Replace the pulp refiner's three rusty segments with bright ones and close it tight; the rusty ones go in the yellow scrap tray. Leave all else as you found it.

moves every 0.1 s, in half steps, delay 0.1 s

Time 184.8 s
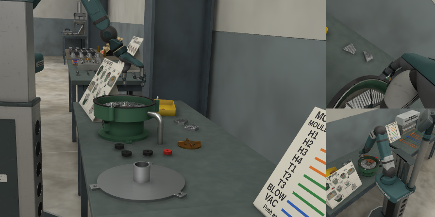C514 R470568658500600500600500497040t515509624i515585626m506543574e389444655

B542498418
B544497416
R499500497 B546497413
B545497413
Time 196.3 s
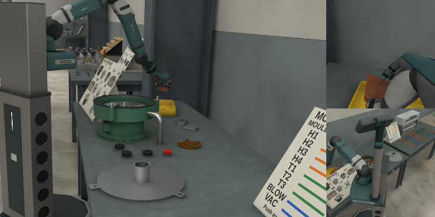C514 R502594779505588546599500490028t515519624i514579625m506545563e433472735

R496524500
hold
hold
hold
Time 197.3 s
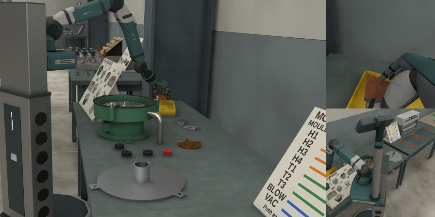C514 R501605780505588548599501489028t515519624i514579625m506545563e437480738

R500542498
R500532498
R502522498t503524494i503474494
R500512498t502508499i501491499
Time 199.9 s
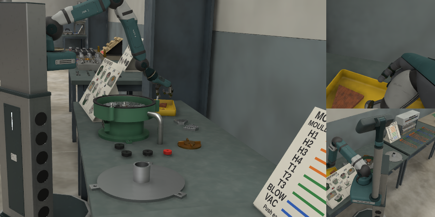C514 R506601762507592539599498487027t515517624i516575625m506544574e438475729

R535500382478500501500t500509500i500495500
R537502382478500503500i500495500
R537504382480500503500t500508500i500495500
R535504384480498503500t500503500i500495500
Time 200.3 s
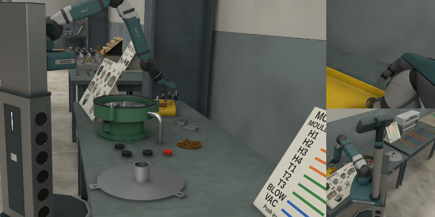C514 R513602738506597525599497488019t515523624i516571625m506544574e441475717

R533504384480498503500t500508500i500490500
R533506380480498505500t501508498i501490498m500500499
R533508376480498505500t502521494i503480493m500500497
R533508388482496505500t499502500i500496500m499500500
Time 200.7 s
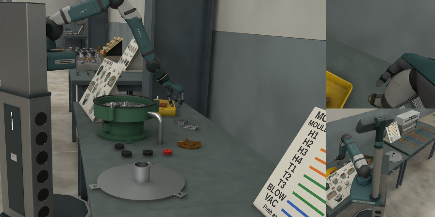C514 R520603714503599511599498489007t516531624i516562625m506544574e443477706

R529510408486496505500t499497502i499503502m500500501
R519518441490498503500t499495503i499505503
R508526468t500500501i500500501
R501520488t500503499i500498499
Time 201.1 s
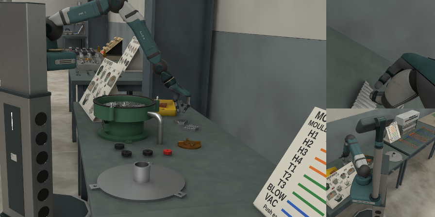C514 R526605695500600501600500492002t515534624i516558625m506544574e445482697

Rt501513496i502487496m500500498
Rt500502500i500499500m500500501
Rt501507498i501494498m500500499
Rt502517493i503484492m500500497
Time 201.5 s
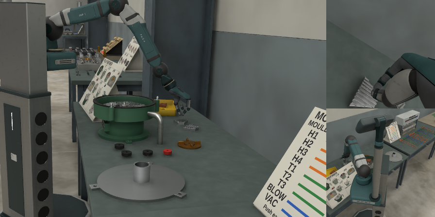C514 R526608694500600500600500492000t516540623i517553624m506544574e446484696

Rt500502499i500498499m499500500
R492500500t501509497i502491497m500500499
R478504501t502518492i503483492m500500497
R460510502t502518493
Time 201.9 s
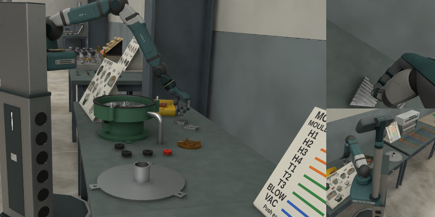C514 R525608693500600500600500492000t516542623i517552624m506544572e446483696

R444514503t499495502i498505502m500500503
R446526503t501502500i499498499m500500503
R464540502t500496502i499504502m500500504
R490544507500498500500i499503501
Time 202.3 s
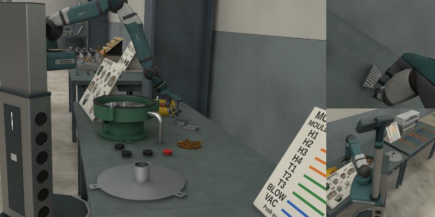C514 R515612694500600500600500492000t515541623i517553624m506544573e445481696

R515526521500496500500
R530508532500494500500t500499500
R536504536500494500500
R538502536500494500500
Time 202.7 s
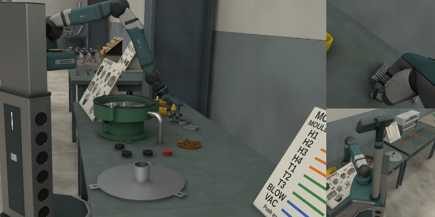C514 R518617698500600500600500495000t515538625i516555625m506544574e447486698

R540502534500494500500
R540502532500494500500
R542500529
R545500521500496500500i500502501
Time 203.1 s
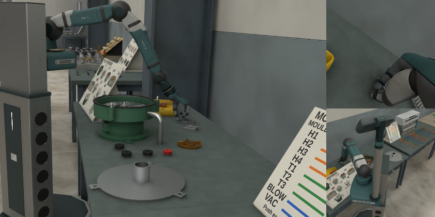C514 R526617705500600500600500499000t515537624i516555625m506544574e449491702

R547500511
R548500505
R548502501i499503500
R544500499
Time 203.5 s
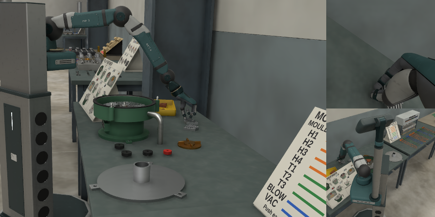C514 R536617707499600500600501501000t515537624i516555626m506544574e450496703

R542496496
R532482494496496498500t500492500i498511500
R515462487488488497500t500491500i499508500
R504454472478476495500t500487499i499510500
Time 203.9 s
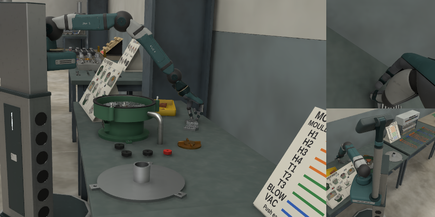C514 R544615706500600498600500503004t515533625i515561625m506544574e451502703

R500468458468464494500t500479499i500517500
R503484456466462494500t500491500i500509500
R504492466472470496500t500485500i500516500
R501494480484482497500t500489500i500512500
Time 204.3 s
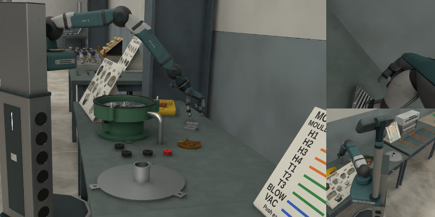C514 R544609698507597478597499526028t515517624i515576625m506544574e450496700

R501496490
hold
hold
hold
hold
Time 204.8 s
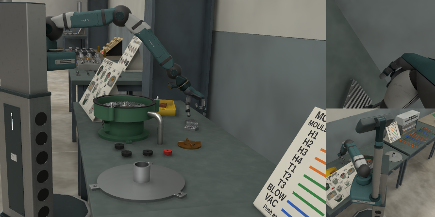C514 R545608696509596474595500531044t515506624i515587625m506544574e450496700

R484508499498498500500
R472516496496496500500
R466526496494494500500
R470532496496494498500
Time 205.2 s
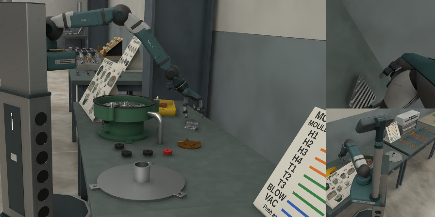C514 R541610695510596472595500533045t515506624i515587625m506544574e450495700

R480534499
R492530500
R500518500500500500500
hold
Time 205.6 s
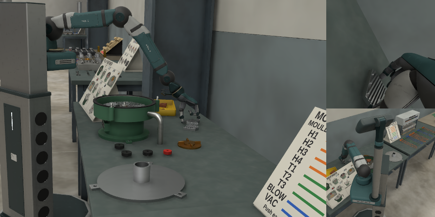C514 R538617695511595471594500534045t515506624i515587625m506544574e450497699

hold
R498500500t500507500i500495500
hold
hold
Rt500504500i500495500
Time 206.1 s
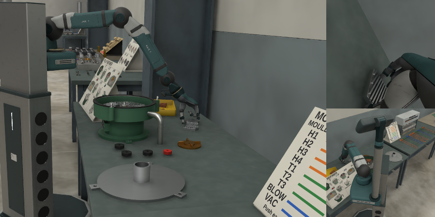C514 R538617695511595471594500534038t515511624i515583625m506544574e450498699

Rt500504500i500495500
Ri500495500
Rt500499500i500495500
Rt500504500i500495499m500500499
Rt501511499i501489498m500500497
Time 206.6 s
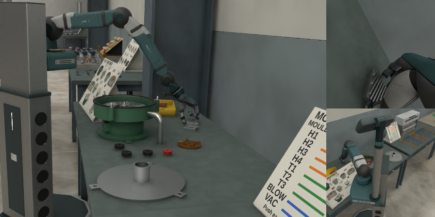C514 R538617695511595471594500534033t515513624i515578626m506544574e450498699

Rt501517498i501485498
Ri502486498m500500497
R500500500t501517498i502484498m500500497
Ri502484497m500500497
Rm500500497
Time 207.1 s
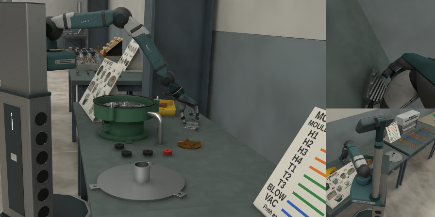C514 R538617695511595471594500534030t515515624i515577625m506544570e450498699

hold
Rt501517497m500500497
R500500500506506502500
R502502498514516505500m500500497
